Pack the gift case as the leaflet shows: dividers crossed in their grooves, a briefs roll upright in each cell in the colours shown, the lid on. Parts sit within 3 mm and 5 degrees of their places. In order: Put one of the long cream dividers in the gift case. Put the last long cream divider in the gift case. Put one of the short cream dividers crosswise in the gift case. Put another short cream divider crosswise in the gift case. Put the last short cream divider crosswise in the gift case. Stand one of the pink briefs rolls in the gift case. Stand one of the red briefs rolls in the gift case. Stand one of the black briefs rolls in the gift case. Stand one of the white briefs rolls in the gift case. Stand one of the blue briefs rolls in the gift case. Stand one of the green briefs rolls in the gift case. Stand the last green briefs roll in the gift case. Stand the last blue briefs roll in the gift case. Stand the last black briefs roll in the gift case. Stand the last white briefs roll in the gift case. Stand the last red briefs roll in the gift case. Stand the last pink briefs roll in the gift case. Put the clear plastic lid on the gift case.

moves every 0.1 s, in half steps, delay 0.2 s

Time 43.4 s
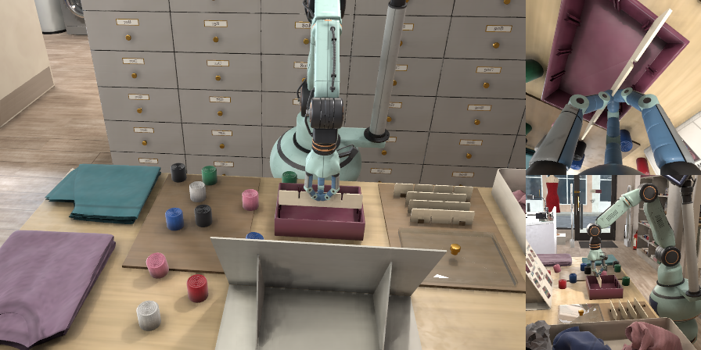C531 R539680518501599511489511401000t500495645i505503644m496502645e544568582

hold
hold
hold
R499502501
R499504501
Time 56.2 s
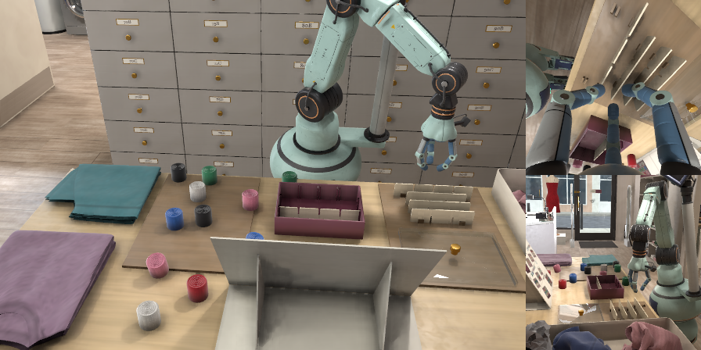C531 R627674547499600500489500401029t500477646i520512646m480511647e564566589

R525552502
R511554500
R504550499
R503542497
R501536499
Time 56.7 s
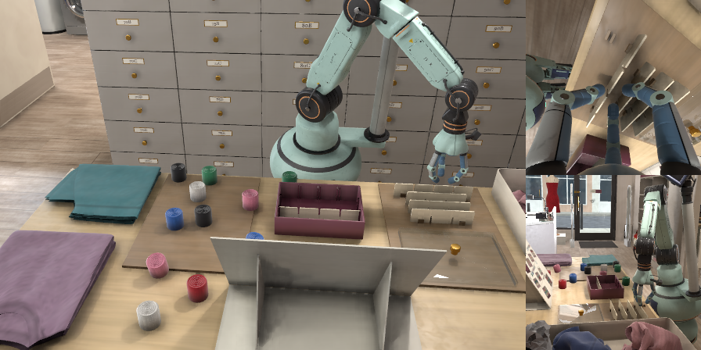C531 R632687547499600500489500401030t500477646i520512646m480511647e573571583

R501530499
R500522500
R500510500
hold
hold
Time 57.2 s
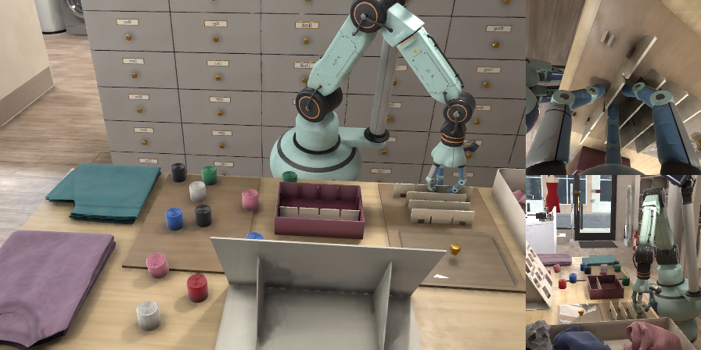C531 R632693547500600500489500401030t500477646i520512646m480511647e576573581

Rt500512500i490494500m510494500
hold
Rt500508500i492495500m508496500
Rt500504498i494497497m506497497
Rt500502500i497498500m503499500
Rt500504498i495497497m505497497
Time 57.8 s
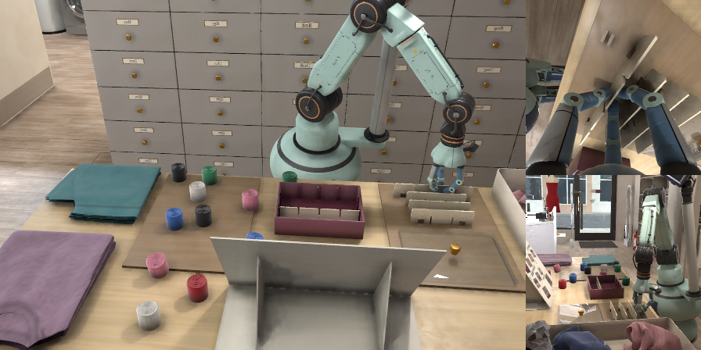C531 R632693547500600500489500401009t500488647i511506647m489506647e576573581

Rt500508497i491495495m509494495
Rt500511494i488493492m513492492
Ri490493494m510493494
hold
Ri492493495
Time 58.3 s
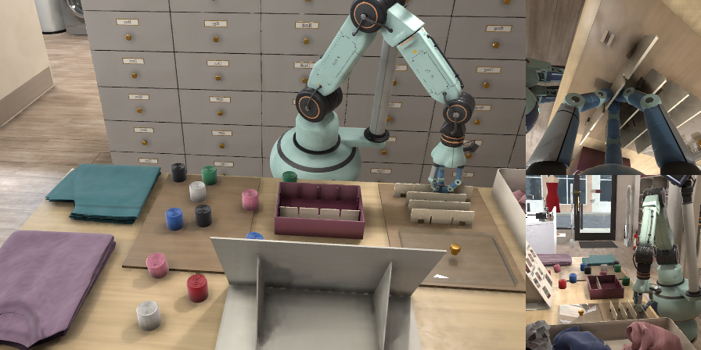C531 R632693547500600500489500401001t500490646i506505645m494505645e576573581

Rm509493494
hold
R499496499
R499488499
R501476499
R503466500
R501458499
R500452500
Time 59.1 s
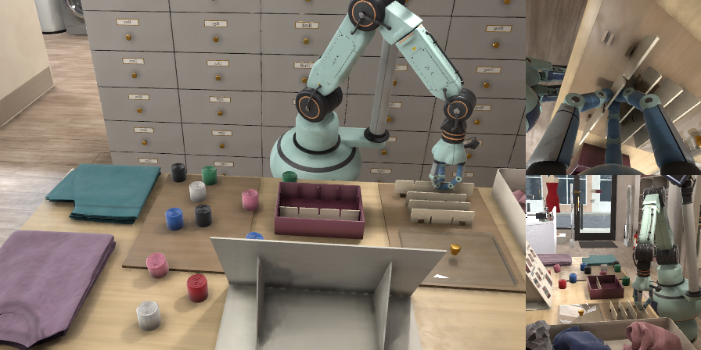C531 R632688547500600500489500401001t500490646i506505645m494505645e574572582

R493448499t500510495i493493495m508492494
R480446497
R457452495
R433468491t500509495i491494494m510493493
R418480487
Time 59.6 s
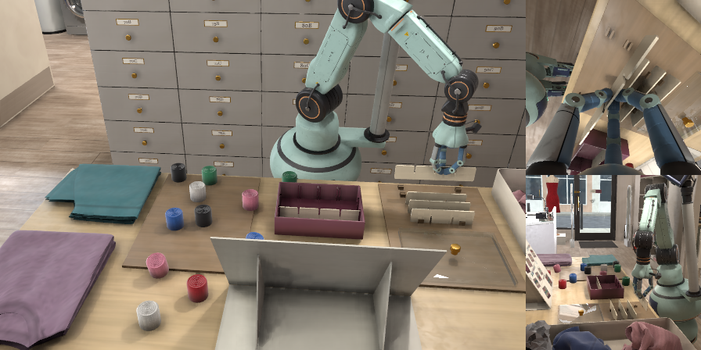C531 R628675546500600500489500401001t500490646i506504645m494504645e566567588

R414486486
R412490487
R412494487
R411494489
R411496489
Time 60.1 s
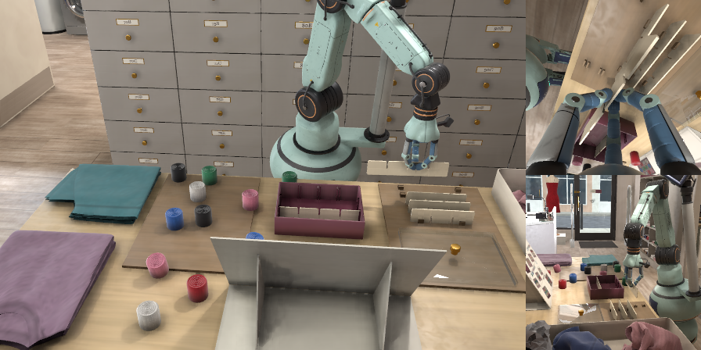C531 R602671542501600500489500401001t500490646i506505644m494504645e552563596

R412498487
R415498487
R415498487
R418500484
R423504484
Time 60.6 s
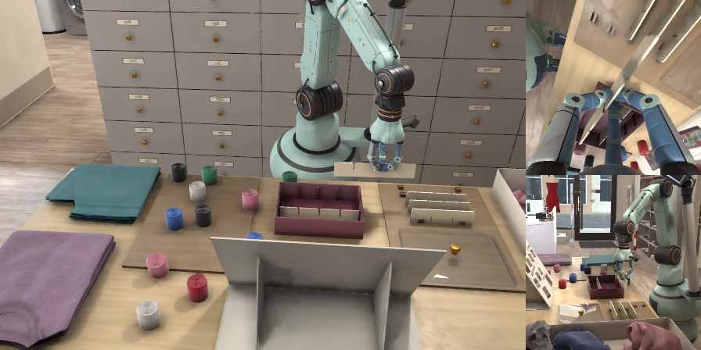C531 R580670539501600500489500401001t500490646i506505644m494504645e545561604

R430506485
R435506487
R439508488
R445510491
R449512492
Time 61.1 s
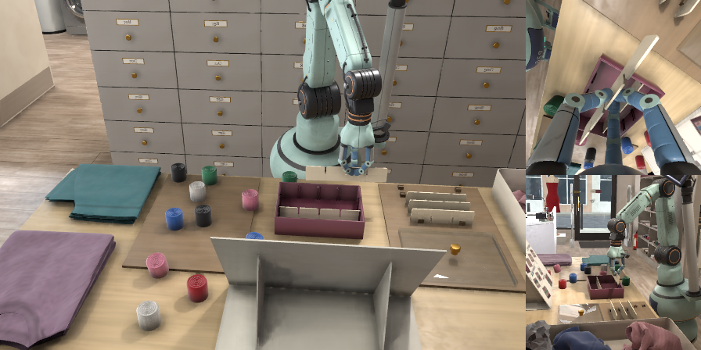C531 R561672536501600500489500401001t500490646i506505644m494504645e545561606

R456514494
R463516495
R470516496
R476516499
R482518499
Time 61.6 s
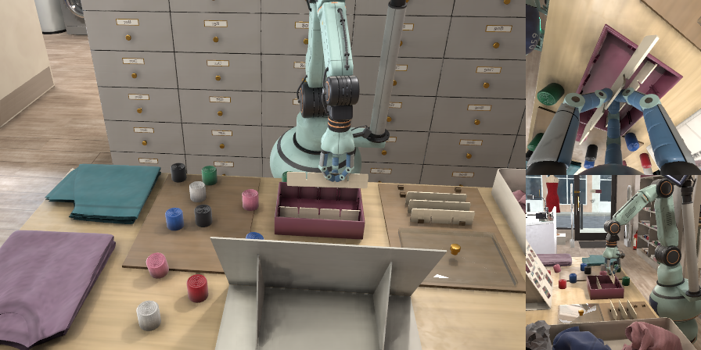C531 R550675534500600500489500401001t500490646i506505644m494504645e546561604

R487516499
R493510499
hold
hold
hold
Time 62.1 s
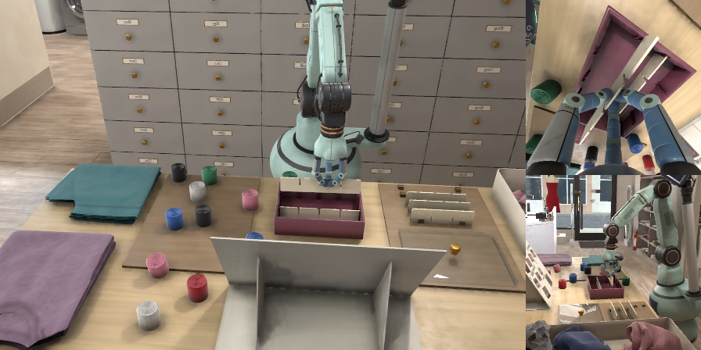C531 R547679534500600500489500401001t500490646i506504644m494504645e546561601

R500502500
R500506497504500501500
R500508497507498501500
R500508497507498501500
R500506497
R500504497503500500500
